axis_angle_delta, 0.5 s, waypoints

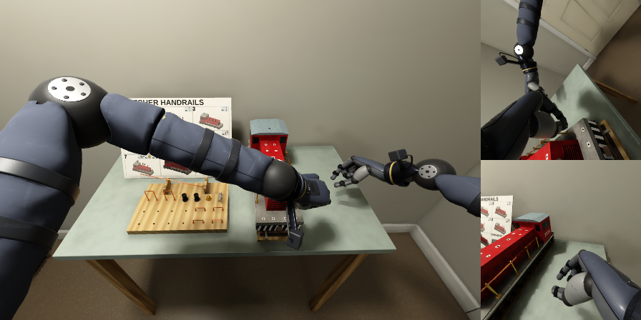R 565 -312 914, 4 64 -77, 100 0 6, 4, tips 15 32 125, 16 60 125, 6 43 74, -10 40 66, -21 39 59. L 455 -178 933, 39 -2 -92, -9 99 -6, 0, tips 15 -43 125, 16 -53 126, 7 -44 68, -10 -41 60, -22 -40 54. Base. Camera 134 -2 1374, 76 -2 -65, -2 -100 0

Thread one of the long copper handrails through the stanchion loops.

right position: 0.0 0.0 0.0; thumb: 0.0 0.0 -0.1; index: 0.0 0.0 0.0; middle: 0.0 0.0 -0.1; ring: 0.0 0.0 0.0; little: 0.0 0.0 0.0
left position: 0.2 0.0 0.0; thumb: 0.0 -0.5 -0.2; index: 0.0 0.5 -0.1; middle: 0.0 0.0 0.0; ring: 0.0 0.0 0.0; little: 0.0 0.0 0.0
base: 0.0 0.0 0.0
